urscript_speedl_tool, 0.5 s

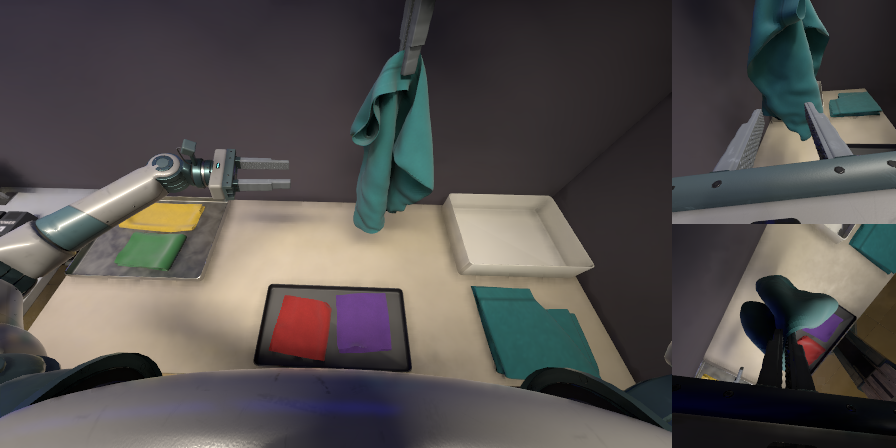R 122 187 462, 0 100 0, 36 0 -93, 5. L -129 431 448, 97 16 16, 16 0 -99, 58. Base. Camera 848, 0 83 56, 100 0 0

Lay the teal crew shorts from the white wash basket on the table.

speedl(in_tool([-0.003, -0.004, 0.022, 0.01, 0.00, 0.50]), a=5) # right
rq_move(255) # right
speedl(in_tool([0.074, 0.000, 0.008, 0.12, 0.05, -0.01]), a=5) # left
rq_move(127) # left
set_base([0.000, 0.000, 0.000])
